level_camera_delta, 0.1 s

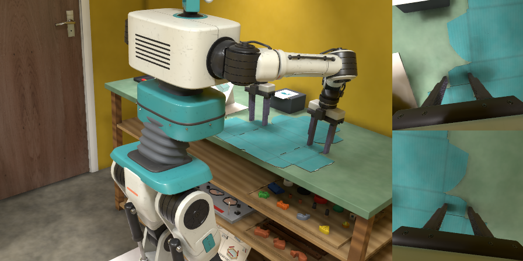R 486 707 1516, -4 100 5, 63 7 -77, 64. L 291 707 1757, 4 100 -5, 64 -6 -77, 64. Base. Camera 722, 2 40 92, 100 -4 0

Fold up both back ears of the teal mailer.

R501503500500500500501 L499504500499500500501 B500500500
